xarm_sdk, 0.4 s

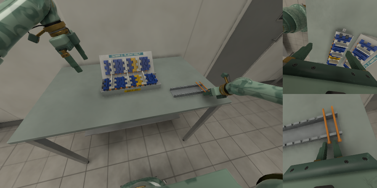R 516 -551 876, 58 0 -82, 0 -100 0, 19. L 617 175 1128, 0 -21 -98, 100 0 1, 110. Base. Head -11 46. Camera 158 -16 1342, 68 -14 -72, -20 -98 0
right.set_servo_cartesian([516.0, -551.3, 876.5, 179.9, -35.4, 0.1])
right.set_gripper_position(151)
left.set_servo_cartesian([617.0, 175.1, 1128.3, 179.7, 11.9, 89.8])
left.set_gripper_position(850)
base.move(0.0, 0.0, 0.0)
head.move(-11.4, 45.8)

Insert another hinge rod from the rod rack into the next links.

right.set_servo_cartesian([516.6, -551.4, 876.8, 179.9, -35.4, 0.1])
right.set_gripper_position(4)
left.set_servo_cartesian([617.1, 175.1, 1128.2, 179.7, 11.9, 89.8])
base.move(0.0, 0.1, 0.0)
head.move(-11.2, 45.8)
